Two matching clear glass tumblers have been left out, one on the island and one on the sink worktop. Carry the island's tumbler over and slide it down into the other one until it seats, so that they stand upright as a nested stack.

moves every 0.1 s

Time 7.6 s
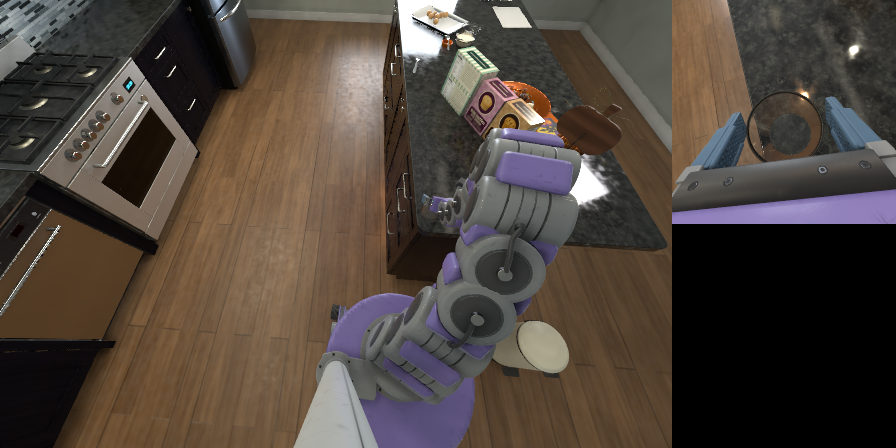C563 R605692377515572568598500478094e586587328

R500517499
R500513499
R499509499
R499504499
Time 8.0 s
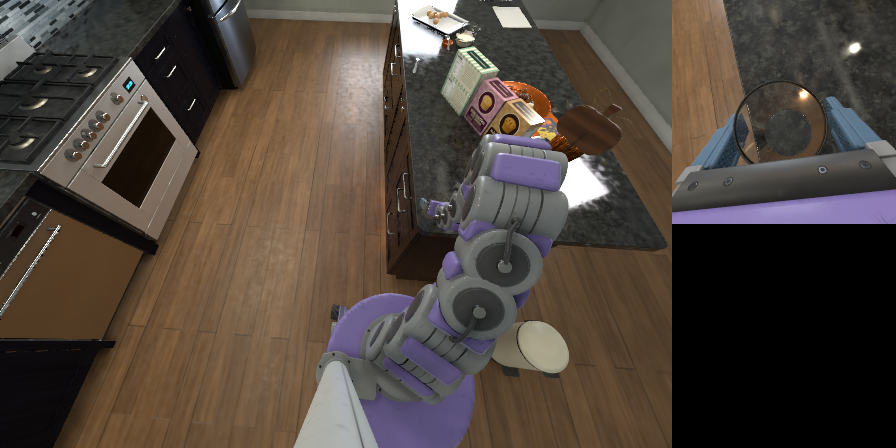C563 R605698377515572567597500478094e587594330

hold
hold
R499498499500500500478
hold
hold
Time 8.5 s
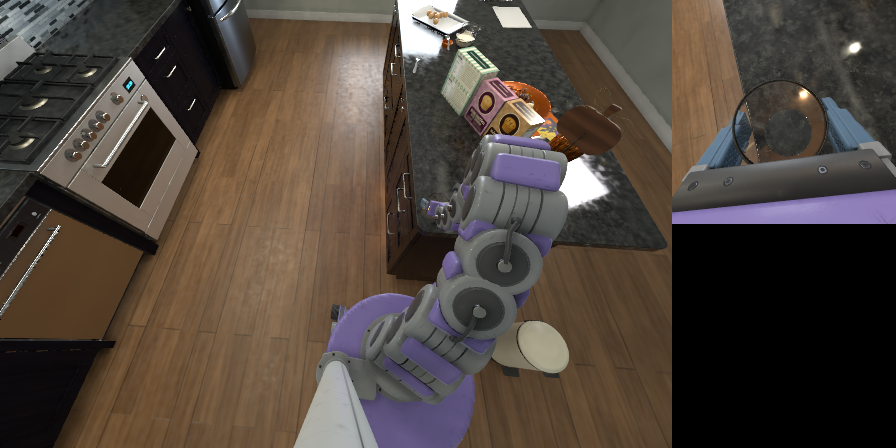C563 R605698377515572567597500478082e587594331

hold
hold
hold
R499493499
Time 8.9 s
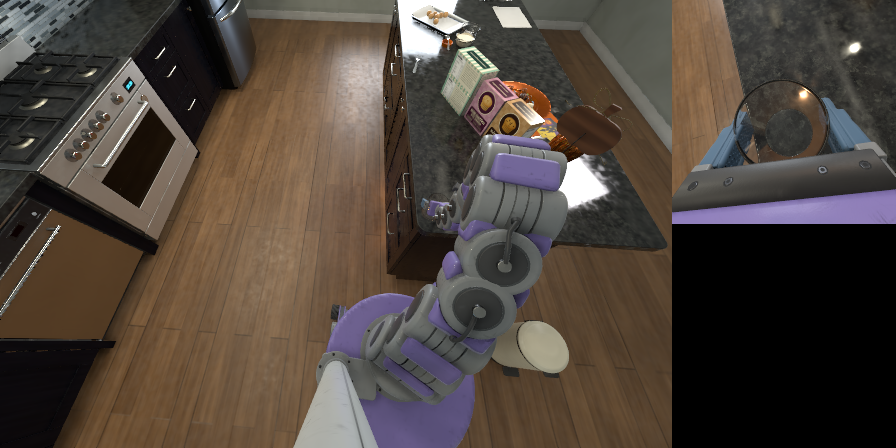C563 R605698377515572567597500478082e587594331

R499486499
R499474499
R499463499
R499453498
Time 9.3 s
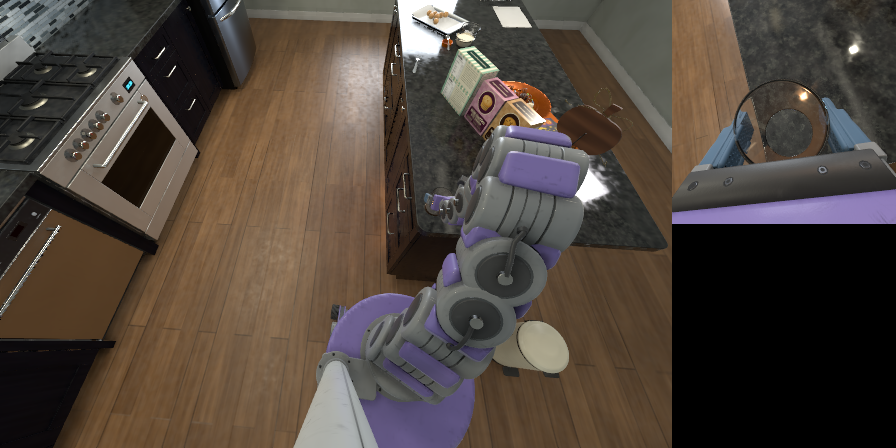C563 R605686377515572567597500478082e586585327

R498449497
R498450497
R498458497
R498469499
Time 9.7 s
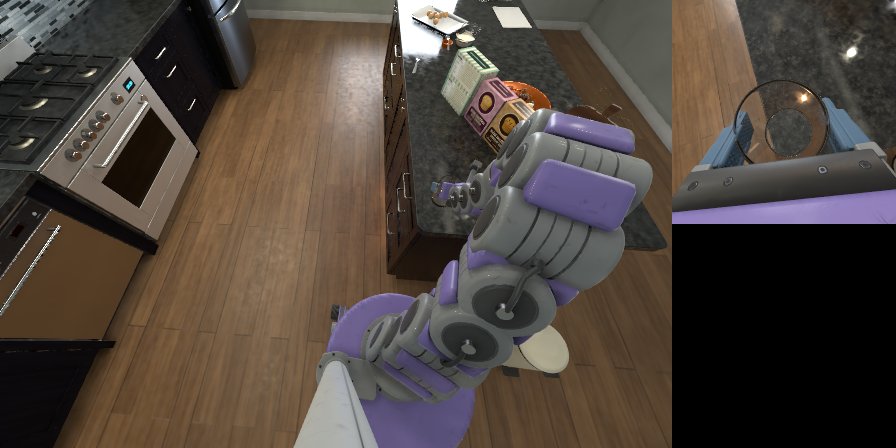C563 R604668375515573567597500477082e584567317

R499481499
R499489500
hold
hold
R500498499
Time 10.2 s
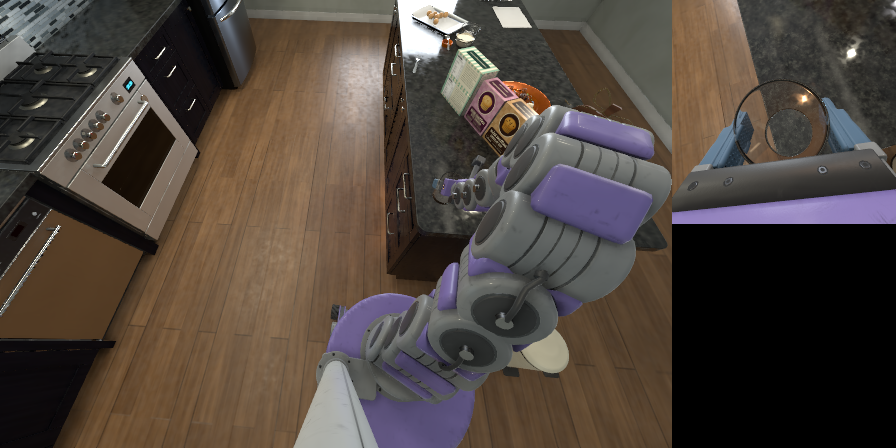C563 R604665375515572567597500478082e584563314

hold
B502502502
B505504505
B508507509
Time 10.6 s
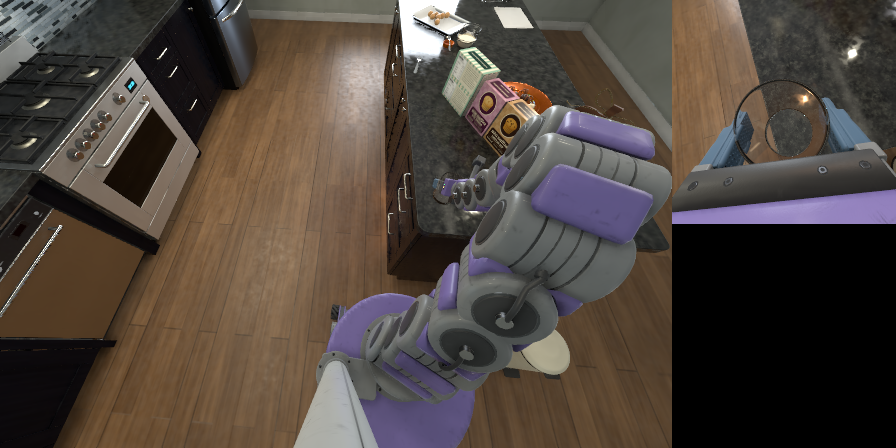C563 R604665376515572567597500478082e583563315

B512510513
B515513517
B518515520
B522518524
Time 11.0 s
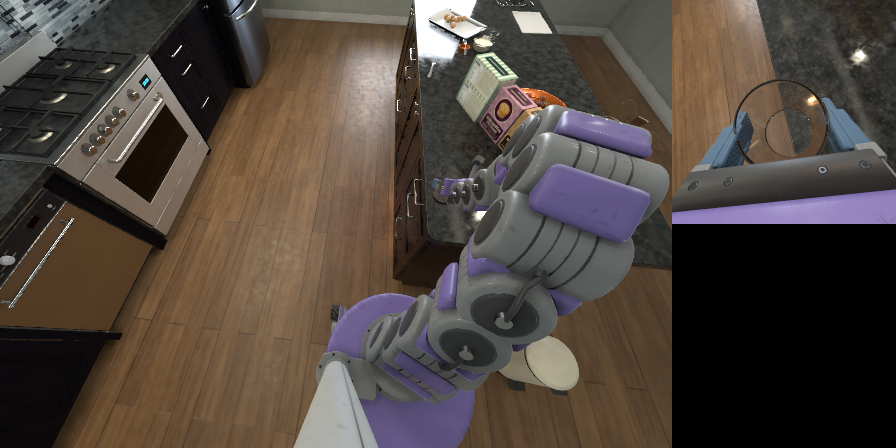C563 R603665376515572567597500478082e582563315

B525521527
B528524531
B531526534
B534528538
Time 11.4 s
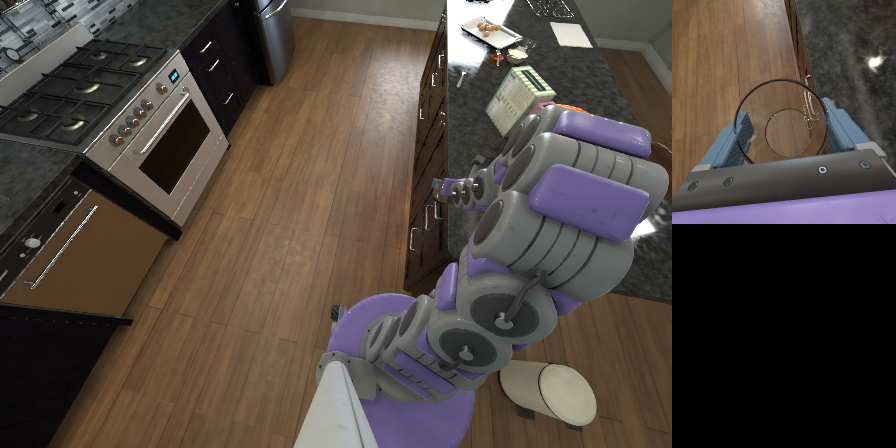C563 R603665376515572567597500478082e582563315

B536531541
B539534543
B541536546
B544538549
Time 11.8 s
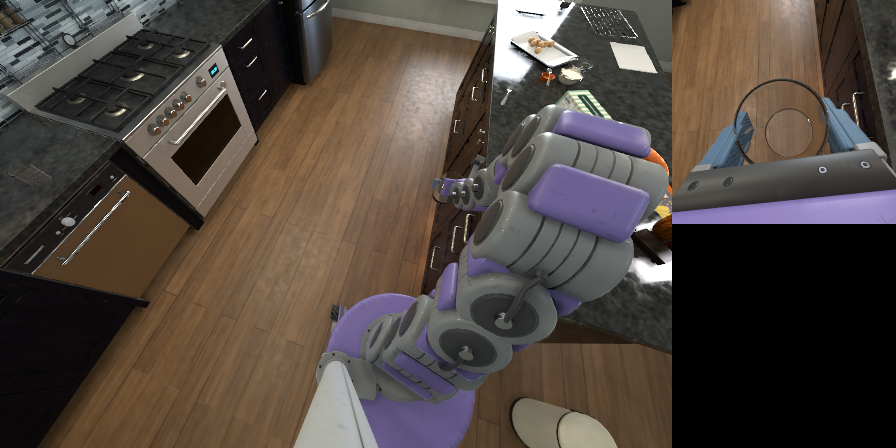C563 R603665376515572567597500478082e581563315

B546540551
B547542553
B549543556
B551545558
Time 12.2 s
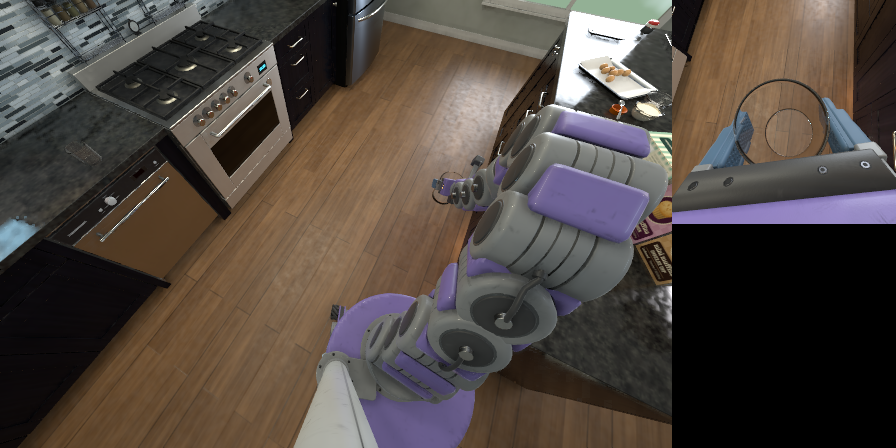C563 R603665376515572567597500478082e581563315

B552546559
B553548560
B554549562
B555549563
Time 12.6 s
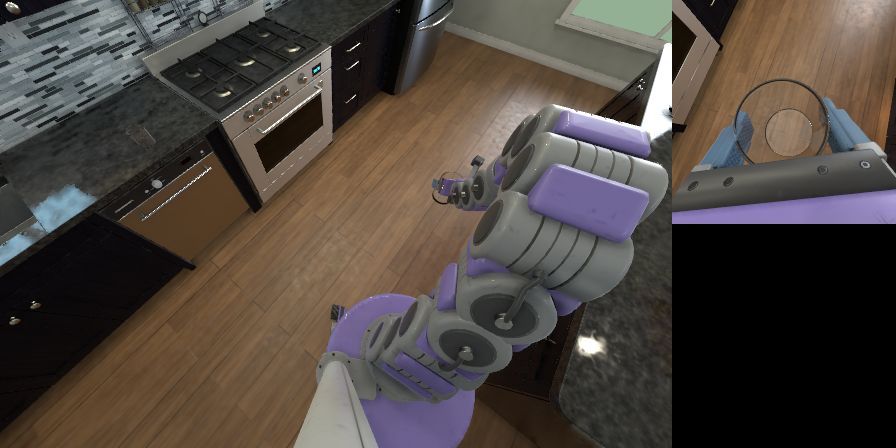C563 R603665376515572567597500478082e581563315

B556550563
B557551563
B556551564
B556551565
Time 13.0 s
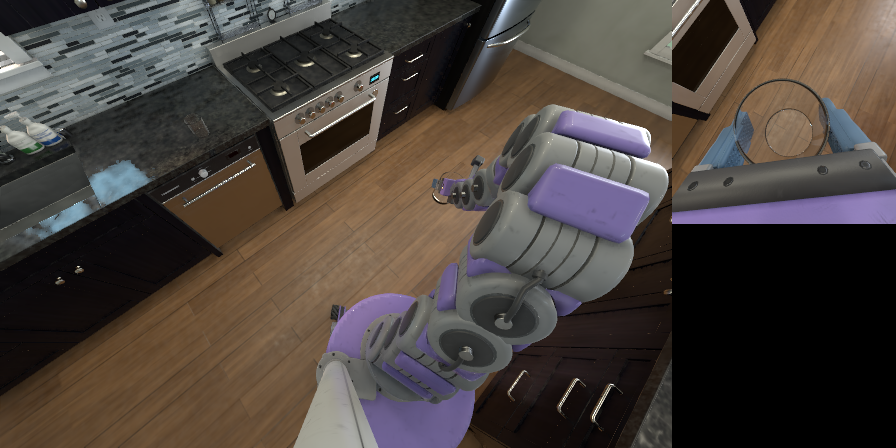C563 R603665375515572567597500478082e581563314

B556550564
B556550564
B556550563
B555549563
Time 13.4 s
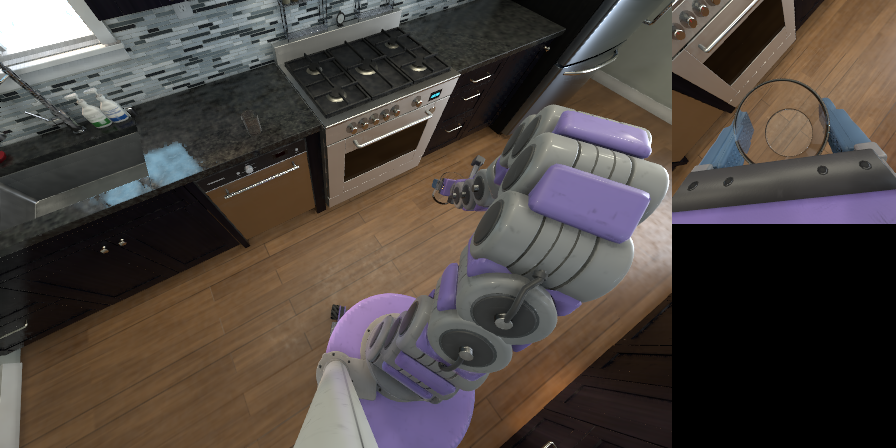C563 R603665375515572567597500478082e582563314

B554548561
B553548560
B552546559
B550545557
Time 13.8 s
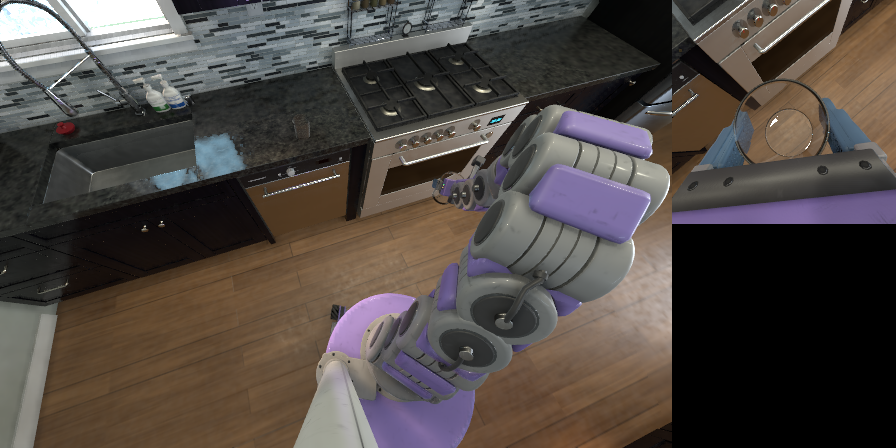C563 R603665375515572567597500478082e582563314

B549543555
B547541553
B545539551
B543538548
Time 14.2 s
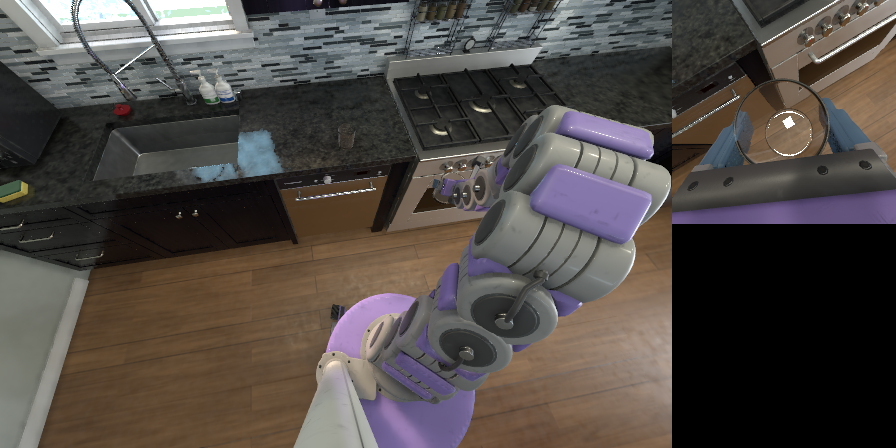C563 R604665375515572567597500478082e583563314

B541536546
B538533543
B536531540
B533528537
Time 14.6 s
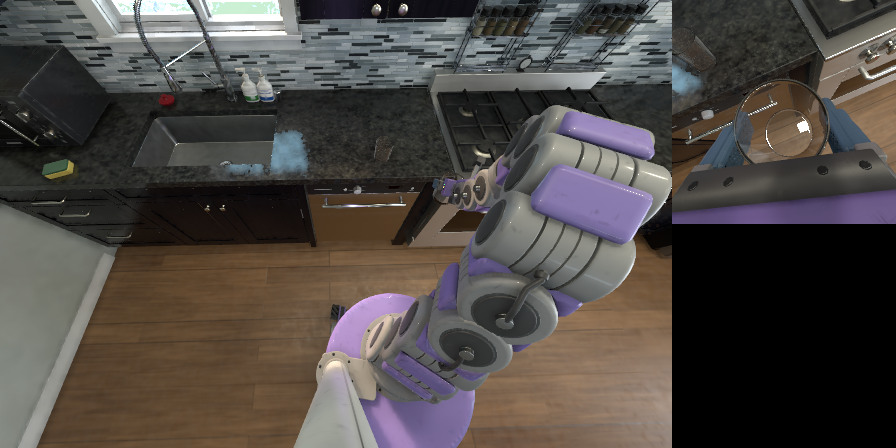C563 R604665375515572567597500478082e584563314

B530526534
B527523530
B524520527
B521518523
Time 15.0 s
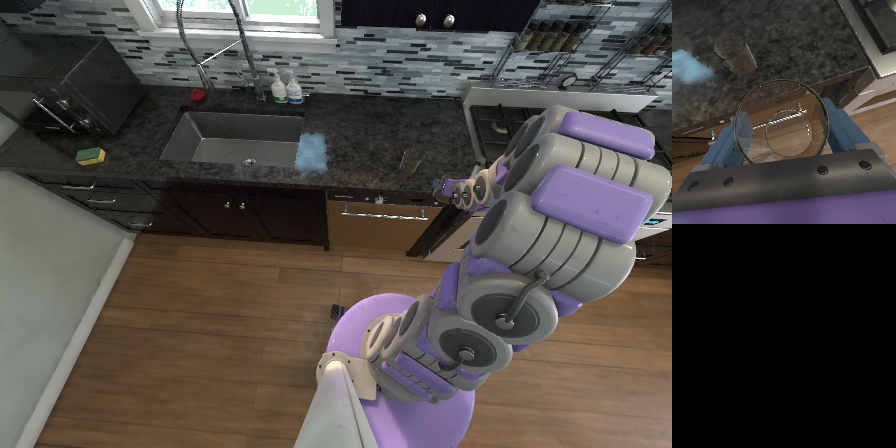C563 R604665375516572567597500478082e585563314

B518515520
B515512516
B511509512
B508506508
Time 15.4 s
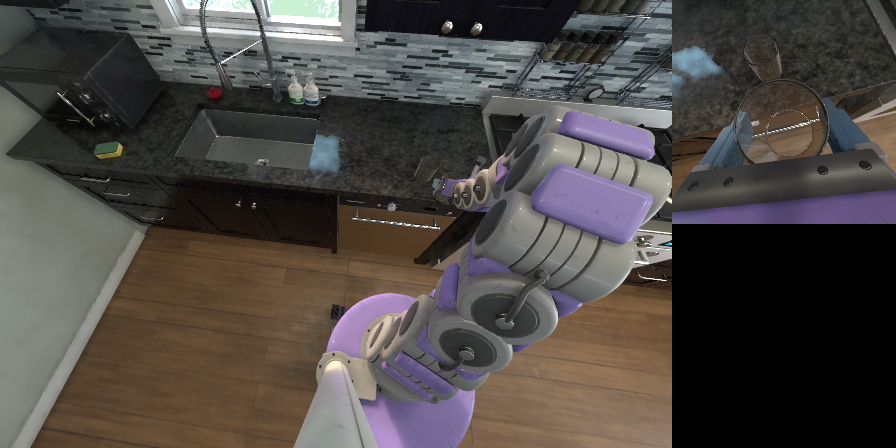C563 R604664375516572567597500478082e585563314

B504503505
hold
hold
hold
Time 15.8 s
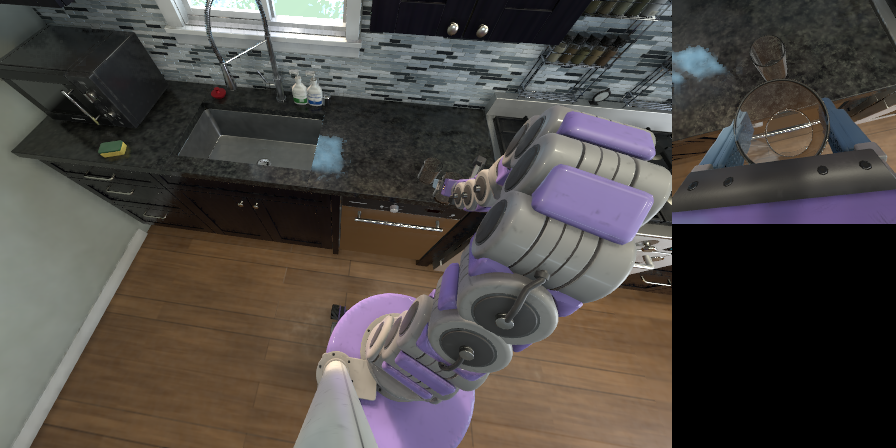C563 R604664375515572567597500478082e585563314

hold
hold
hold
R500498504500500499500
